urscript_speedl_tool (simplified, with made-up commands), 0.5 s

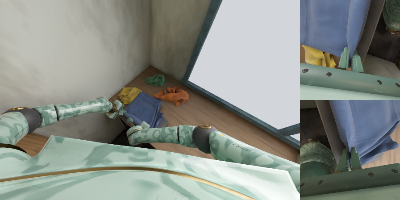R -38 708 219, 12 90 42, 57 -41 71, 8. L -181 709 336, 39 90 20, -58 40 -71, 8. Base. Head 8 58. Camera 1562, 0 85 53, 100 0 0

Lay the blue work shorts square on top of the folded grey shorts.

right: speedl(in_tool([-0.004, -0.014, 0.004, 0.01, 0.01, 0.01]), a=5)
right: rq_move(204)
left: speedl(in_tool([-0.001, 0.016, 0.002, 0.00, 0.00, 0.00]), a=5)
left: rq_move(201)
set_base([0.000, 0.000, 0.000])
set_head([0.00, 0.00])
